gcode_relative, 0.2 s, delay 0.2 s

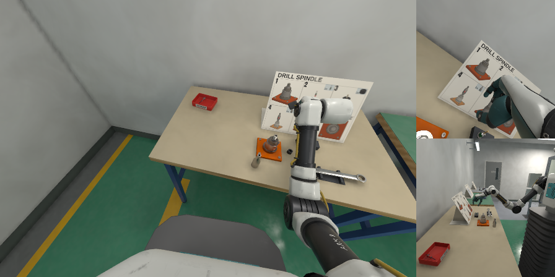R 613 -315 182, 29 -3 -96, 95 -13 29, 21, tips 15 22 124, 15 72 125, 7 44 74, -10 40 66, -22 39 60. Base. Camera 71 3 628, 62 9 -78, 14 -99 -1

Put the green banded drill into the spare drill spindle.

G91 G1 X1.3 Y0.9 Z-0.8 A0.1 B0.3 C0.0 S21.5
M100 (base) -0.5 -0.6 -0.1
